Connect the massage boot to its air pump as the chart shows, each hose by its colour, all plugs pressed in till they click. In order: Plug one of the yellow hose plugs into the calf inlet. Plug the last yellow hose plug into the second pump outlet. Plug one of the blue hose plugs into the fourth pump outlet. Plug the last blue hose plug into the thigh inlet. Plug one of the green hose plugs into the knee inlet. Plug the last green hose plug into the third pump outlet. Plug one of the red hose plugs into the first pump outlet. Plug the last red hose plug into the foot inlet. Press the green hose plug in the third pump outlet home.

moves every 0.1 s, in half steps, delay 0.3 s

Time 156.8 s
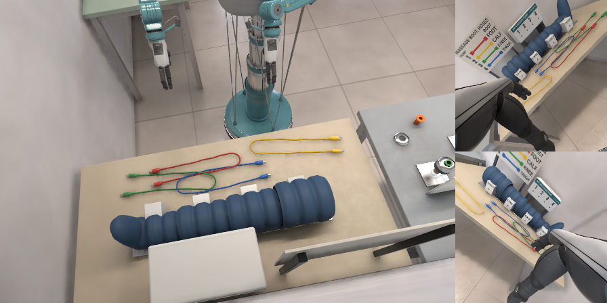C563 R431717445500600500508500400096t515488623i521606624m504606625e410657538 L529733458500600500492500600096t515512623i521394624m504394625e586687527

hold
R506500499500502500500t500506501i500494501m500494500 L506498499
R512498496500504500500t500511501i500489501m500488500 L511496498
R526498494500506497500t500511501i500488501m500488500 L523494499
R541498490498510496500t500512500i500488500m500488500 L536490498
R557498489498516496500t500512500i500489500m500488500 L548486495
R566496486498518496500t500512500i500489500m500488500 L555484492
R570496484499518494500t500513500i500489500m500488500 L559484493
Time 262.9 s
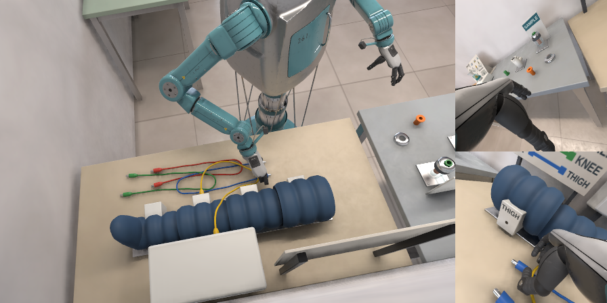C563 R520773361521598506525500403016t517525606i517569607m506544574e445698416 L647749459500600500430500571096t515512623i521394624m504394625e617707548

R500518497501502498500
R498522499
R500522500
R500522500498500499500
R500520500
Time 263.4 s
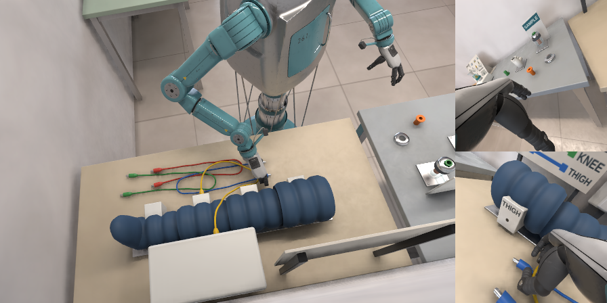C563 R520776361522597506525500403016t517525606i517569607m506544574e447699417 L647749459500600500430500571096t515512623i521394624m504394625e617707548

R500516500
R498512499
R500508500
hold
hold
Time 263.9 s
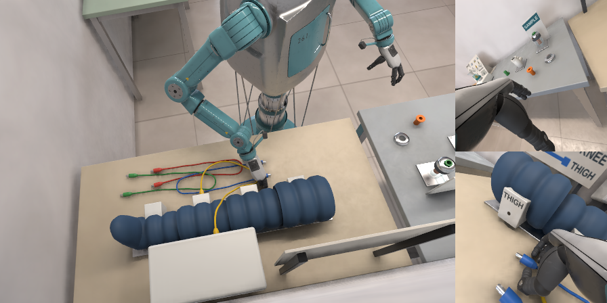C563 R520781361522597505524500403016t517525606i517569607m506544574e449702418 L647749459500600500430500571096t515512623i521394624m504394625e617707548

Rt500503500i500498500
Rt500505500i500495500
hold
Ri500495500
Rt500502500i500495500
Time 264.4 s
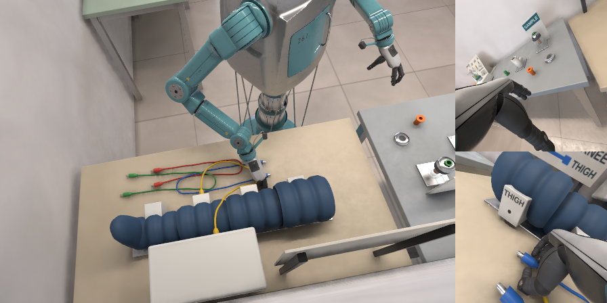C563 R520783361522597505524500403016t517525606i517568607m506544574e449703418 L647749459500600500430500571096t515512623i521394624m504394625e617707548

Ri500495500
Rt500502500i500495500
Rt500499500i500499500
Rt501503498i501496498m500500499
Rt501507497i501493496m500500497
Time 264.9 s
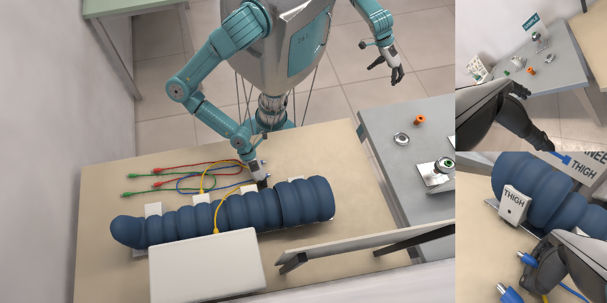C563 R520783361522597505524500403007t517530606i518561608m506544574e449703418 L647749459500600500430500571096t515512623i521394624m504394625e617707548

Rt501509496i502491495
Rt501508497m500500497
Rt501508497i502491496m500500497
Rm500500497
Rm500500497
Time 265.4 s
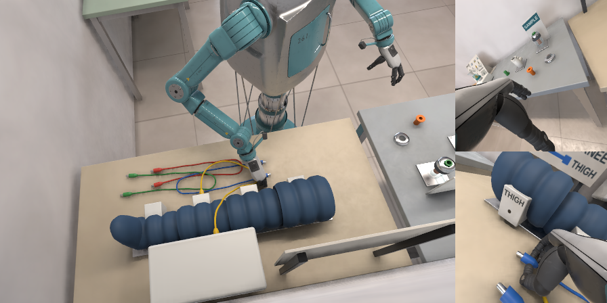C563 R520783361522597505524500403005t518532606i518559607m506544572e449703418 L647749459500600500430500571096t515512623i521394624m504394625e617707548

Rm500500497
hold
Rt501508496m500500497
hold
hold
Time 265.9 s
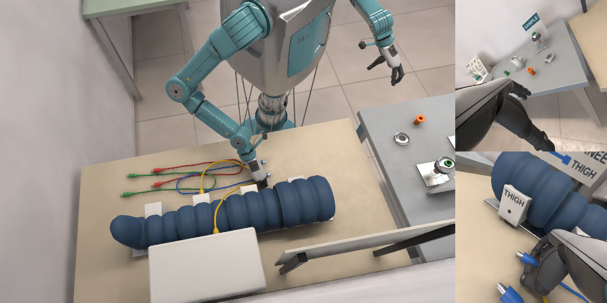C563 R520783361522597505524500403004t518533606i519560608m506544567e449703418 L647749459500600500430500571096t515512623i521394624m504394625e617707548

Ri501490495m500501498
Re492490480
Re487480456
Re488474445
Re490472441
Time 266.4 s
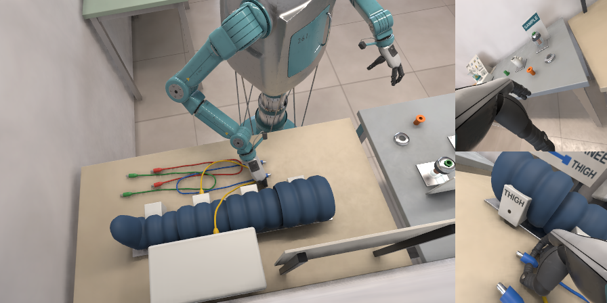C563 R520783361522597505524500403004t518533606i519560608m506544564e449703418 L647749459500600500430500571096t515512623i521394624m504394625e617707548

Re493472441
Re497472442
Re501472440
Re506472440
Re509474443
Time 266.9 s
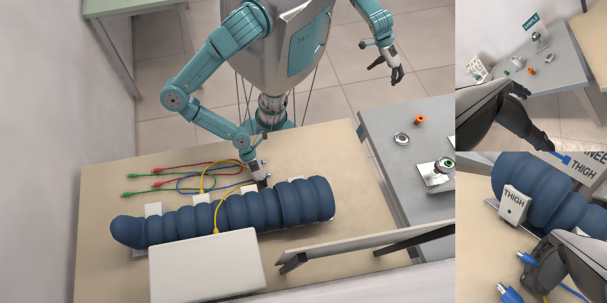C563 R520783361522597505524500403004t518533606i518560608m506545563e446696405 L647749459500600500430500571096t515512623i521394624m504394625e617707548

Re512476445
Re514476449
Re516478453
R500498500e513482465
R500492500
